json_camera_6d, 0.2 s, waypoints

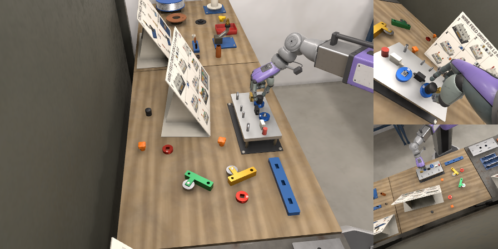R 281 -110 1184, 4 75 66, -100 8 -2, 6, tips 2 29 122, 28 65 122, 6 35 80, -9 31 74, -18 32 64. Base. Camera 834, -5 -74 -67
{"arm": {"position": [0.281, -0.110, 1.184], "rotation": [0.071, 0.660, -0.747, -0.997, 0.080, -0.024], "gripper": 0.006, "thumb": [0.002, 0.029, 0.122], "index": [0.028, 0.065, 0.122], "middle": [0.006, 0.035, 0.080], "ring": [-0.009, 0.031, 0.074], "little": [-0.018, 0.032, 0.064]}, "base": [0.000, 0.000, 0.000]}

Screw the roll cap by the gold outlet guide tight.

{"arm": {"position": [0.281, -0.110, 1.184], "rotation": [0.071, 0.661, -0.747, -0.997, 0.080, -0.023], "gripper": 0.013, "thumb": [0.013, 0.024, 0.122], "index": [0.017, 0.070, 0.122], "middle": [0.006, 0.035, 0.080], "ring": [-0.009, 0.031, 0.074], "little": [-0.018, 0.032, 0.064]}, "base": [0.000, 0.000, 0.000]}
